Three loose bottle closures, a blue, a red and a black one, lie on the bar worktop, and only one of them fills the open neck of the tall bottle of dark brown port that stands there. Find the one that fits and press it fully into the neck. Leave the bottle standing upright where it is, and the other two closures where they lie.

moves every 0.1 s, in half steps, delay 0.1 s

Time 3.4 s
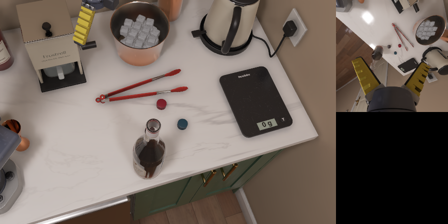C565 R483657373500600501545499589088e443597344

hold
R510508491500508500500
R525522479500520500500
R535532470500526500500
R536536466500528500500
R538538468500530500500
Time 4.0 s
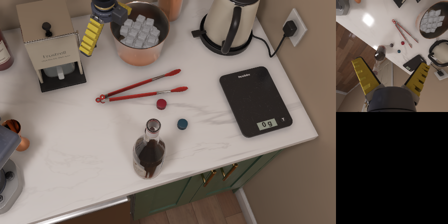C565 R489662368500600501558499581088e447598342

R539536470500530500500
R536536468500528500500
R538534468500528498500
R538534468500528498500
R536534468500528500500
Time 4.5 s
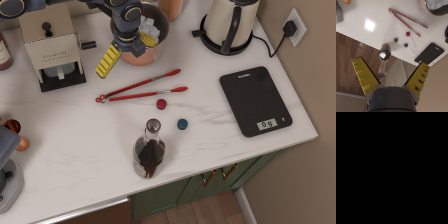C565 R499672358501600501578499562088e456603340

R527526479500520500500
R512512491
R502502498500502500500
hold
hold
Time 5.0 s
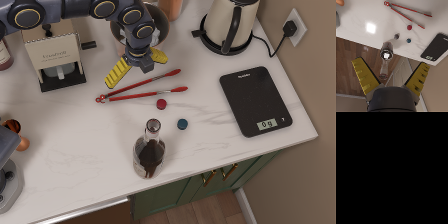C565 R503676354501600501585499552088e461606338

R502518506
R505548514500498500500
R507566518
R507568518500498500500
R507564520
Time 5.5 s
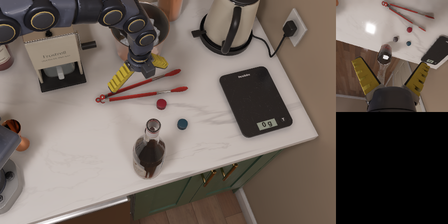C565 R504687357500600501585499553088e464611341

R507566520500498498500
R507568520500496498500
R507566518
R507566518500498500500
R507568520500498500500
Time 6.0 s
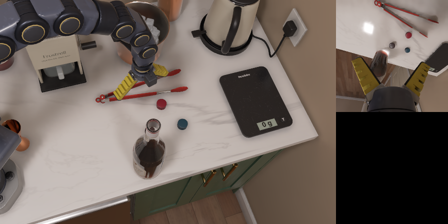C565 R506706362501600501584499555088e471622348

R507566520502498500500
R507568518
R509566518500498500500
R507566518500496498500
R507568518
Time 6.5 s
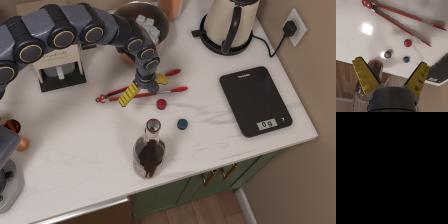C565 R509725367500600501583499556088e478636354

R509566520
R507562518500498500500
R505556514500496500500
R502540508
R502516504
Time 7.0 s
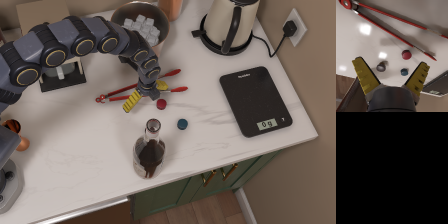C565 R510742372501600501581499559088e483651360

hold
hold
R500498496502500500462
R505500476500496500500
R510502455500490500500
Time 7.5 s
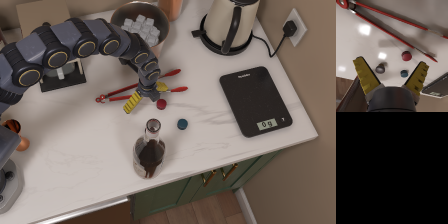C565 R511742371501600501581498559080e484652360

R511502447500490500500
R509502445500490500500
R509502445500488500500
R511504447500490500500
R508512460500494500500
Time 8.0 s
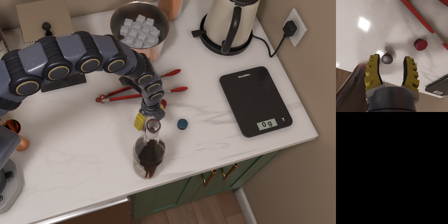C565 R514743357501600502574498567051e488651350

R505518472
R503512486
hold
hold
R500500500
